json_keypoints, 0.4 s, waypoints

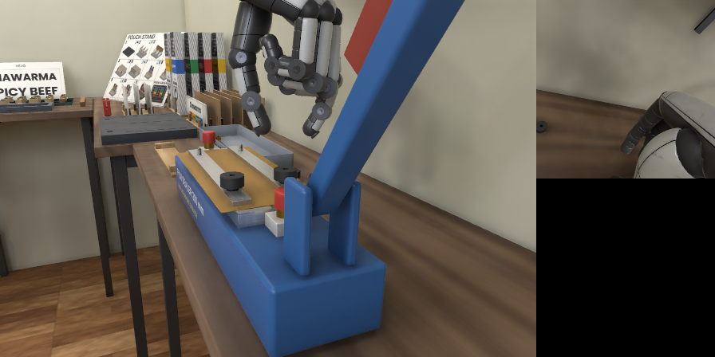R 613 -82 125, -1 -1 -100, 83 -55 0, 20, tips 21 38 177, 22 95 178, 9 62 105, -14 57 94, -30 56 85. Base. Camera 411 -507 205, 37 88 -31, 92 -39 0
{"arm": {"points": [613.4, -81.4, 245.4, 596.0, -71.4, 125.4, 629.3, -93.4, 125.4], "thumb": [21.2, 37.6, 176.6], "index": [21.6, 95.4, 177.9], "middle": [9.2, 62.1, 105.3], "ring": [-13.9, 57.0, 93.6], "little": [-29.9, 55.6, 84.6]}, "base": [0.0, 0.0, 0.000]}

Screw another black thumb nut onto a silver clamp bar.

{"arm": {"points": [667.5, 2.7, 210.6, 647.6, 4.8, 90.6, 687.3, 0.6, 90.6], "thumb": [21.1, 37.9, 176.6], "index": [21.4, 94.9, 177.8], "middle": [9.1, 62.3, 105.6], "ring": [-14.0, 57.0, 93.1], "little": [-29.8, 55.2, 84.0]}, "base": [0.0, -0.1, 0.000]}
